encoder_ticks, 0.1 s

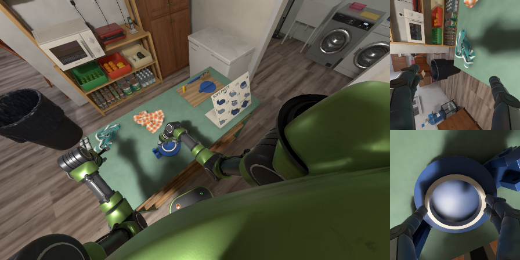R joints -17 11 75 36 -66 113, 526 -21 48, 0 0 -100, -26 -97 0, 104, tips 0 -60 146, 12 62 147, -12 61 147. L joints 15 0 120 0 -105 0, 560 351 275, 79 21 -58, -56 -15 -82, 126, tips 0 75 145, 12 -74 147, -12 -74 147. Torso joints 816. Base. Camera 94 -28 945, 45 -22 -87, -43 -90 0
1853,2170,2901,2461,1294,3332,104,0,-60,146,12,62,147,-12,61,147,2222,2048,3416,2050,851,2044,126,0,75,145,12,-74,147,-12,-74,147,816,0,0,2048

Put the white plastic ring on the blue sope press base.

1855,2173,2894,2465,1291,3331,90,0,-43,148,12,47,148,-12,46,149,2222,2048,3415,2050,852,2044,126,0,75,145,12,-74,147,-12,-74,147,816,0,0,2048
